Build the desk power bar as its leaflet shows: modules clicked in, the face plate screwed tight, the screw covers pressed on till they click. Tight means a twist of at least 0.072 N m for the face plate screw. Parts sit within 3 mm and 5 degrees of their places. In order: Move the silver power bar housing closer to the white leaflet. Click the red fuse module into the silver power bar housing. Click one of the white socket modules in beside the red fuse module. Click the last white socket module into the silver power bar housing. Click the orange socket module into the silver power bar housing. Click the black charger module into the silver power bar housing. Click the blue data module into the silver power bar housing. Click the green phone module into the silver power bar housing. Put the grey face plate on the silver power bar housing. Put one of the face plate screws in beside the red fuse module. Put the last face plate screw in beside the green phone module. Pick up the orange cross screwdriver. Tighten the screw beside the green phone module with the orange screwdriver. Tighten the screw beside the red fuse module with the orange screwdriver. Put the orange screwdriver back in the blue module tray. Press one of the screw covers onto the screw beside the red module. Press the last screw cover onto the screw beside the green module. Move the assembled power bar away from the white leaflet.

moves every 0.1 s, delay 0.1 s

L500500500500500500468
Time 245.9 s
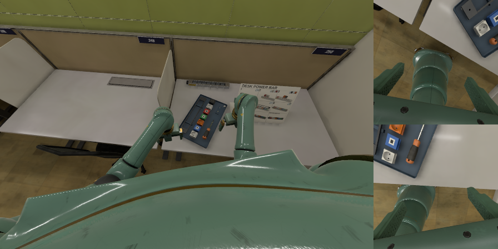C561 R562658333500600499598501518110e552611263 L478657316499600500598501518110e441608254 E490561

L492496498500504501500
L480490495501510502500
L466484491501517503500
L455479489501522504500
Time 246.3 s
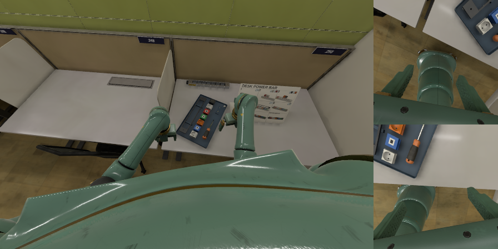C561 R562658333499600499598501518110e552611263 L472654315497600502600502508078e438608252 E490561

L451477489501524504500
L450477488500524505500
L449476488500524506500e458492490
L450476488500524506500
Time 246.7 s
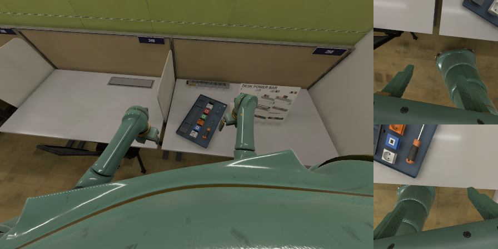C561 R562658333500600499598501518110e552611263 L451644310492600505596509473078e423608246 E490561

L449476489499524506500e448480492
L449476488498524506500e446473492
L449476488498524506500e451473488
L449476488498524506500e459475483
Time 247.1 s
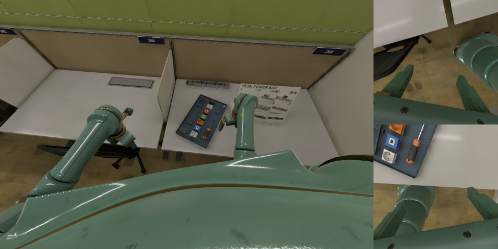C561 R562658333500600499598501518110e552611263 L429633304486599508579517440078e402600242 E490561

L449476488498524506500e464475480
L449475488497524507500e467473477
L450476488497524507500e471473476
L450476488497524507500e475472474
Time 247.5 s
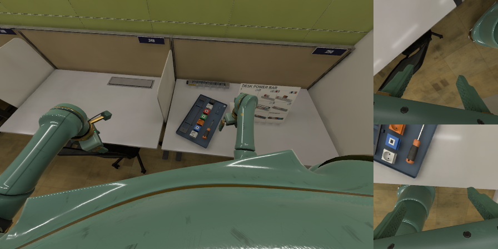C561 R562658333500600499598501518110e552611263 L408622299480597511550520416078e386589233 E490561

L450476488497523508500e478472473
L450476488496523508500e482472473
L450476488496523508500e486475473
L450476488496523508500e492481473
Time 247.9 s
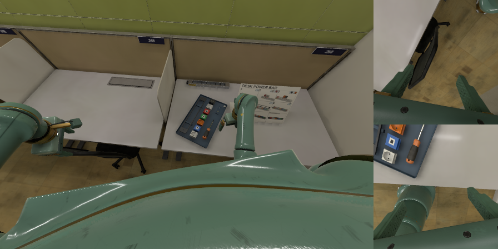C561 R562658333500600499598501518110e552611263 L386612294474596515515519403078e376577221 E490561

L449476487495523509500e498490476
L449476487495522509500e503497480
L450476487494522509500e505503486
L450476487494523509500
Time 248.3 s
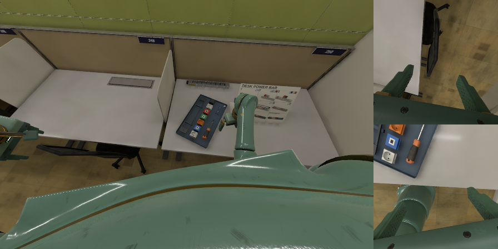C561 R562658333500600499598501518110e552611263 L364601289469593518479512403078e375572210 E490561

L456479489494520509500
L465484491495516507500
L478490494497510505500
L491496498
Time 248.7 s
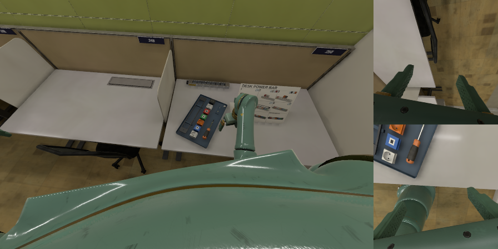C561 R562658333500600499598501518110e552611263 L347593284464591521452501412078e376573207 E490561

hold
hold
hold
Re506501499
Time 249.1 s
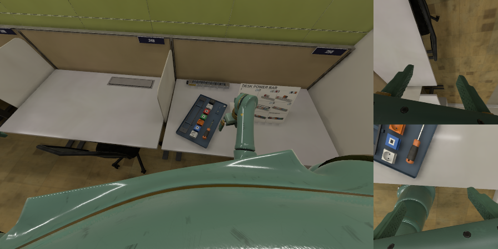C561 R562658333500600499598501518110e552611263 L346592284463591521451500413078e376573207 E490561

Re515502498
Re519502498
hold
hold
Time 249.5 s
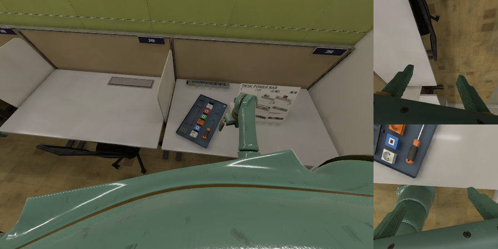C561 R562658333500600499598500518110e557611262 L346592284463591521451500413078e376573207 E490561

hold
hold
B501499498
B503497492
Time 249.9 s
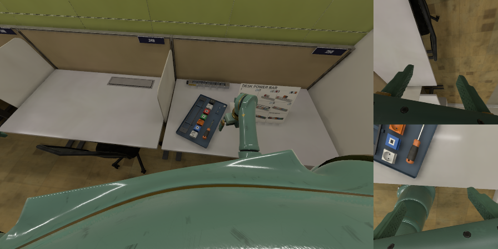C561 R562658333500600499598500518110e558611262 L346592284463591521451500413078e377573207 E490561

B506493483
B508490474
B511487466
R501500500 B514483458
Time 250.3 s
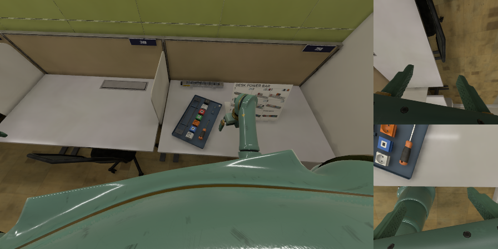C561 R562658333500600499598500518110e557611262 L346592284463591521451500413078e376573205 E490561

B516480451
B518478444
B520475439
B522472432
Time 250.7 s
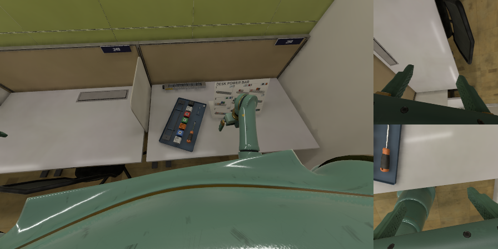C561 R562658333500600499598500518110e556611262 L346592284463591521451500413078e376573203 E490561

B523471428
B524469424
B524467421
B525466419
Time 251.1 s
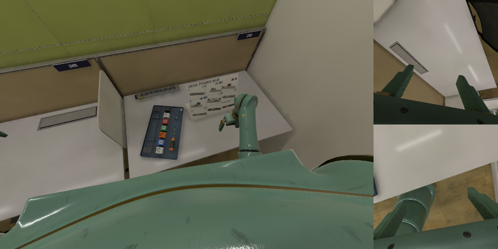C561 R562658333500600499598500518110e556611262 L346592284463591521451500413078e376573202 E490561

B526467419
L501499499 B526467418
B525467419
B525467421
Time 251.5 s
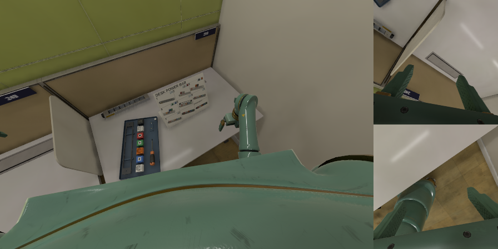C561 R562658333500600499598501518110e556611262 L346592284463591521451500413078e376573201 E490561

B525468423
B523470427
B521472431
B520474435
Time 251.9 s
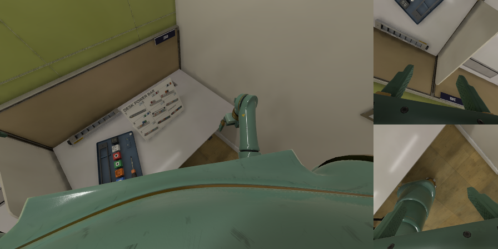C561 R562658333499600499598501518110e556611261 L346592284463591520451500413078e376573202 E490561

B519477442
B517479449
B515482456
B512485463
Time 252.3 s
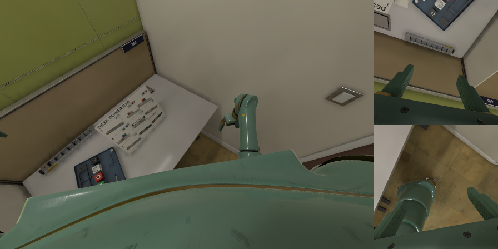C561 R562658333500600499598501518110e556611262 L346592284463591520451500413078e376573204 E490561

B509489471
B507492480
B504495489
hold
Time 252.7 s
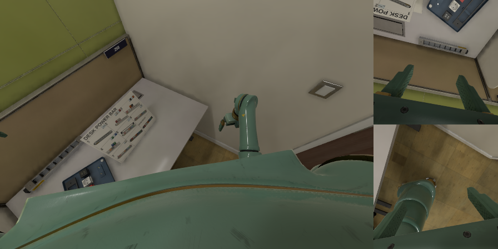C561 R562658333499600499598501518110e557611262 L346592284463591521451500413078e376573206 E490561

hold
hold
hold
hold
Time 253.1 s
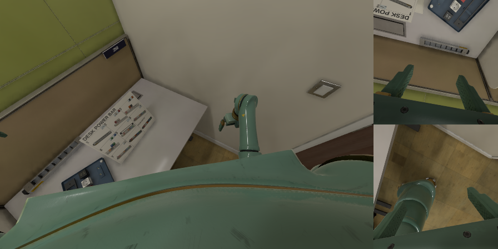C561 R562658333500600499598501518110e558611262 L346592284463591521451500413078e377573208 E490561

hold
R500501500 L500501500
R500503499e500504500 L500504499e498499497
R500507500e501508500 L500507499e496499495
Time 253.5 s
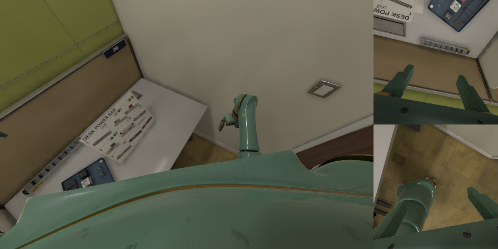C561 R562658333500600499598501518110e558611262 L346593284463591521451500413078e376573207 E490561

R500511500e501512500 L500510500e496502496
R500513500e500514500 L500513500e497506497
R500516500e500517500 L500516500e497510497
R500519500e500520500 L500519500e498514498
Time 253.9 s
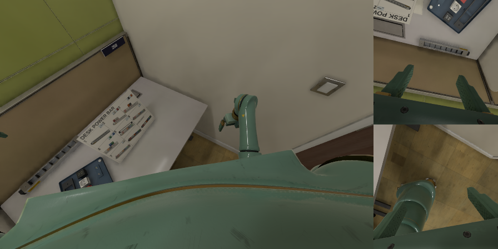C561 R562658333500600499598501518110e558610262 L346593284463591521451500413078e375569205 E490561

R500522500e499521500 L500522499e499516498
R501525500e497521500 L500524500e500518497
R501525500e497521500 L500524500e500518498
R500523499e499521500 L500523500e499518499
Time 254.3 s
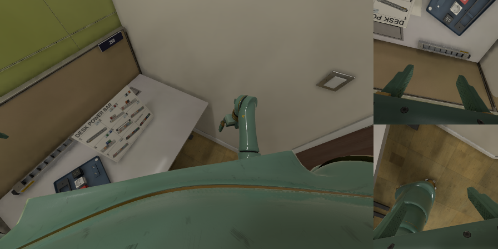C561 R563659332500600499598501518110e557610261 L346594283463591521451500413078e375567204 E490561

R500520499e500521500 L500520500e499518499
R500519500e501521500 L501519499e499518499
R500519500e501521500 L501519499e499518499
R500520500e500521500 L500520500e499519500
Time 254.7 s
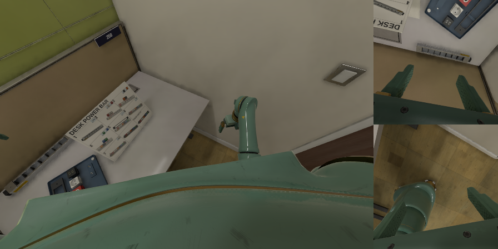C561 R563659332500600499598500518110e557610261 L346594282463591521451500413078e375566202 E490561

R500522500e500521500 L500521500e500520500
R500521500e500521500 L500520500e500519500
R500520499e500521500 L500521500e500519500
R500520499e500521500 L500520500e499519500
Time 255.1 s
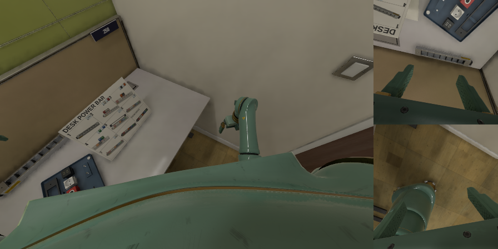C561 R563659330500600499598500518110e557610259 L346594282463591521451500413078e375565201 E490561

R500521500e500521501 L500521500e500520500
R501521500e500521501 L500520500e500520500
R501520500e500521501 L500519500e500519500
R500519500e500521501 L501520499e500519500
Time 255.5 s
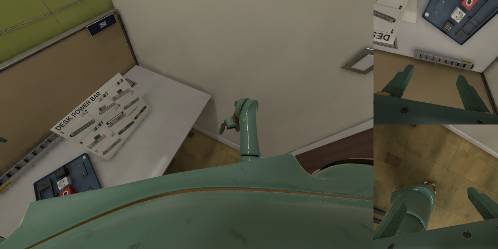C561 R563660329500600499598501518110e558611258 L347594280463591521451500413078e375564199 E490561

R500521500e500521501 L500521499e500520500
R500521499e500521500 L500521500e500520501
R500520499e500521500 L500520500e500520501
R500520500e500521501 L500519500e500520501
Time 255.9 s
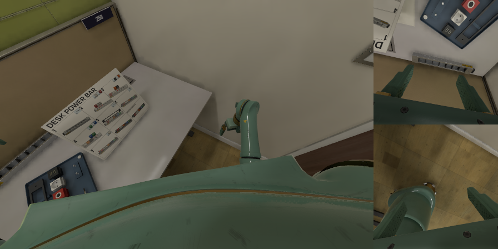C561 R563660327500600499598501518110e558611256 L347594278463591521451500413078e375564197 E490561

R500521500e500521501 L500521500e500521501
R500520500e500521501 L501521500499500500500e500521501
R500520500e501521501 L500520499e500520501
R500521500e500521501 L500520500e501520500
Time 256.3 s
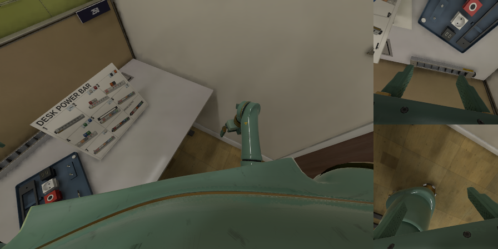C561 R564659325500600499598501518110e558611254 L347594276463591520451500413078e376564196 E490561

R501520499499500500500e500521501 L500520500e501520500
R500520499e500521501 L500520500e501521500
R500519500500500500500e501521500 L500519500e501521500
R500520500e500521500 L500519500e501520500
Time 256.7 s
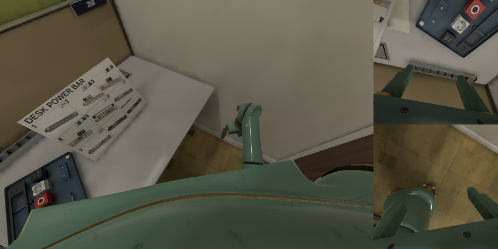C561 R564659322500600498598501518110e559611251 L348594273463591520451500413078e377564193 E490561

R500520500e500521500 L500520500e501520500
R500520500e500521500 L500520499e502520500
R500521500e499521500 L500521499e502521500
R500520500e500521500 L500520500e502520500
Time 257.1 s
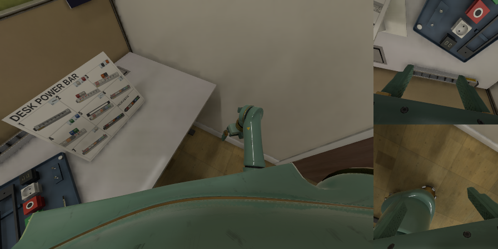C561 R565659319500600498598501518110e560611248 L348594270463591520451500413078e378564190 E490561

R500519500e500521500 L500519500e501520500
R501520500e500521500 L500519500e502520500
R500521500e500521500 L500520500e502520500
R500520500e500521500 L501520499e502519500
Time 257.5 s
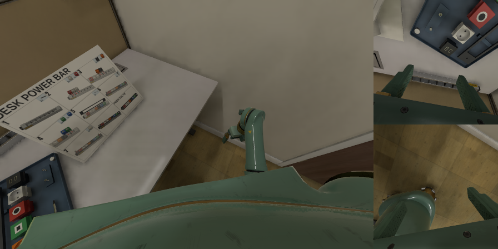C561 R566659315500600498598501518110e560611245 L349593267463591520451500413078e380563186 E490561

R500519500e500521500 L501520499e502519499
R500518500e501521500 L500518500e502519500
R500516500e503521500 L500515500e501517500
R500512500e503518500 L500511500e501513500
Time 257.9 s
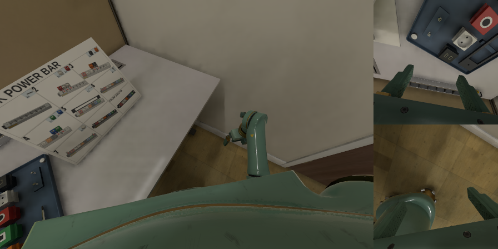C561 R566658311500600498598501518110e561611241 L350593263463591520451500413078e381563182 E490561

R500508500e501512500 L500508499e501508499
R500505500501500500500e500506499 L500505499501500500500e501504498
Re499502499
hold
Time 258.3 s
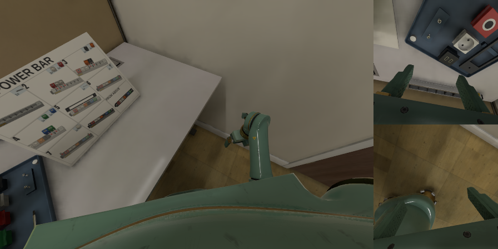C561 R567656309500600499598500518110e562612239 L350591260463591521451501413078e382562180 E490561

hold
hold
E506496
E528481
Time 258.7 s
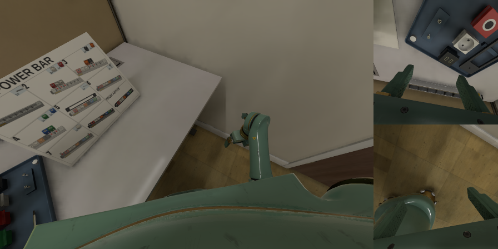C561 R567656309500600499598500518110e562612238 L350591260463591521451501413078e382562180 E490561

E560459
E594436
E617420
E627414
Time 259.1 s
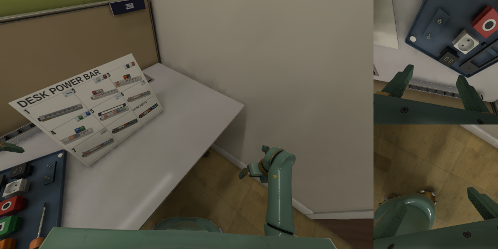C550 R584660286500600499600500491110e561615219 L363594297470591530430501429078e372565211 E505550

E619419
E595436
E560460
hold
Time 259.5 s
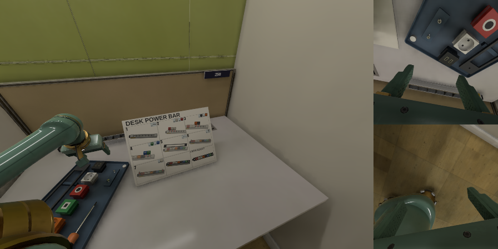C531 R600666237499600500584500445110e548622189 L409601351488591540404500470078e377572271 E533531

hold
hold
hold
hold
